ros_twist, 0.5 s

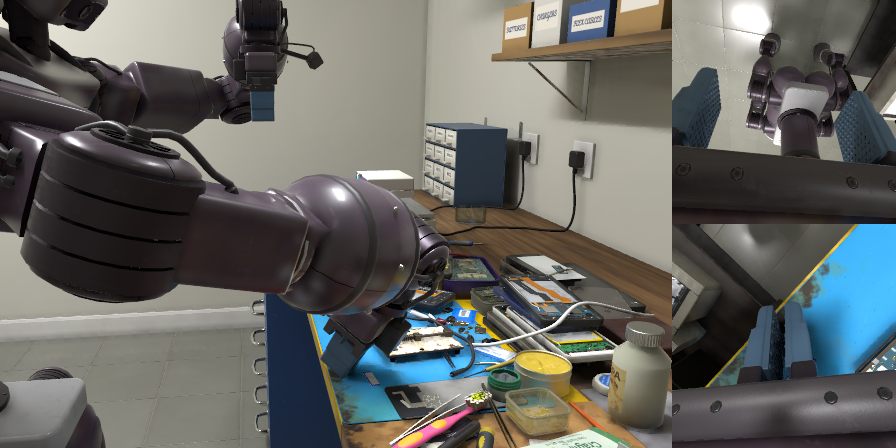R 632 -260 22, -39 31 -87, 61 79 0, 7. L 555 165 303, 0 0 -100, 0 -100 0, 94. Camera 529 -917 346, 14 96 -23, 99 -15 0

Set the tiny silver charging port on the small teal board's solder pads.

right_twist: {linear: {x: 0.014, y: 0.012, z: 0.050}, angular: {x: 0.00, y: -0.01, z: 0.18}}
right_gripper: {position: 0.005}
left_twist: {linear: {x: 0.000, y: 0.000, z: 0.000}, angular: {x: 0.00, y: 0.00, z: 0.00}}
left_gripper: {position: 0.094}
